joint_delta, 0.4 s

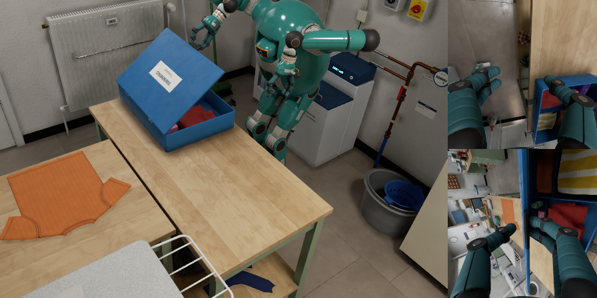R joints 128 46 -77 107 61 -89 -89, 573 -4 1132, 79 0 -61, -61 0 -79, 20, tips 0 -19 145, 12 19 146, -12 18 147. L joints 53 116 -22 121 -70 78 32, 400 387 1030, 19 -1 -98, 98 -6 19, 72, tips 0 45 145, 12 -44 146, -12 -44 147. Torso joints 431. Base. Camera 1432 1431 1925, -45 -62 -64, -83 56 4

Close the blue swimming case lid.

R452487458628409458633499t500499501i500500500m500499499 L546310498555332578669501t500500500i500500500m500500500 T502 B500500500
